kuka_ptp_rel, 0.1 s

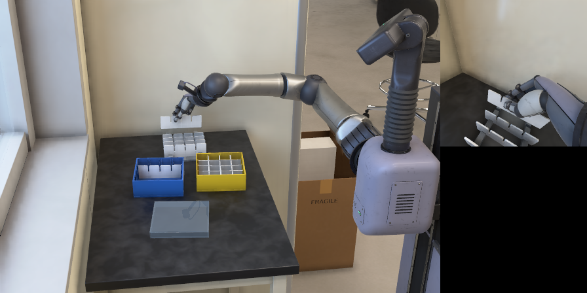R joints 134 73 55 90 -123 -75 116, 559 -472 92, 57 3 -82, 5 -100 0, 0, tips 13 33 104, 20 43 105, 5 43 104, -8 35 47. Torso joints 618. Base. Camera 559 1257 845, -7 -89 -44, -100 8 0

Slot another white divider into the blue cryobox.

PTP_REL {A1 -0.72, A2 -2.89, A3 -0.11, A4 0.89, A5 0.47, A6 -1.58, A7 3.65}
